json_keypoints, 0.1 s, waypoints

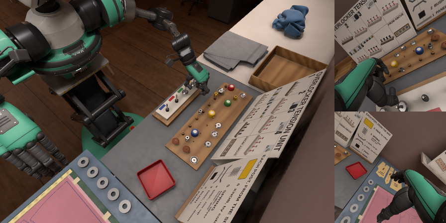R 451 -280 1122, 0 0 -100, 100 0 0, 96, tips 15 -12 123, 21 106 124, 4 106 125, -13 107 122, -28 104 102. L 516 256 893, 0 -7 -100, -100 -8 0, 23, tips 16 -20 107, 17 -74 107, 6 -44 73, -10 -41 63, -21 -39 59. Base. Camera 793 -237 1525, -39 43 -81, 76 65 -3
{"right": {"points": [451.1, -280.3, 1241.9, 393.2, -280.4, 1121.9, 509.2, -280.4, 1121.9], "thumb": [15.0, -12.0, 123.1], "index": [21.1, 105.7, 124.2], "middle": [4.0, 106.2, 125.3], "ring": [-12.5, 106.7, 121.6], "little": [-28.1, 104.4, 102.2]}, "left": {"points": [515.7, 264.3, 1013.0, 494.7, 254.8, 893.3, 537.7, 258.1, 893.2], "thumb": [16.3, -20.5, 106.6], "index": [16.8, -73.5, 107.5], "middle": [6.4, -43.7, 73.5], "ring": [-9.7, -41.3, 63.0], "little": [-21.2, -39.2, 58.9]}, "base": [0.0, 0.0, 0.000]}

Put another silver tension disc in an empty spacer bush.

{"right": {"points": [451.9, -280.6, 1241.5, 393.9, -280.6, 1121.5, 509.9, -280.6, 1121.5], "thumb": [14.9, -11.9, 123.1]}, "left": {"points": [616.4, 240.7, 1001.1, 596.3, 233.7, 881.0, 639.0, 242.1, 881.2], "thumb": [16.3, -20.0, 106.7], "index": [16.8, -73.6, 107.4], "middle": [6.5, -43.5, 72.9], "ring": [-9.7, -41.4, 64.7], "little": [-21.0, -39.2, 58.6]}, "base": [-0.2, -0.7, 0.001]}
